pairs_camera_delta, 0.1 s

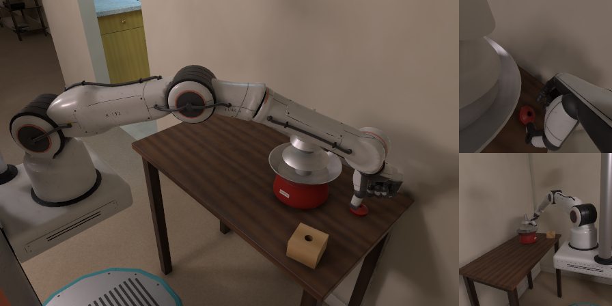R 396 141 1024, -1 82 58, 74 -39 56, 37, tips 21 26 165, 21 106 166, 9 62 105, -14 57 94, -30 55 85. Camera 741, 1 -82 -57

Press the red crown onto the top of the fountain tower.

position x=+0 y=+7 z=+5 rotation rx=-0.5 ry=-0.1 rz=+0.1 grip=-1 thumb thumb_x=+0 thumb_y=+0 thumb_z=+0 index index_x=+0 index_y=+0 index_z=+0 middle middle_x=+0 middle_y=+0 middle_z=+0 ring ring_x=+0 ring_y=+0 ring_z=+0 little little_x=+0 little_y=+0 little_z=+0
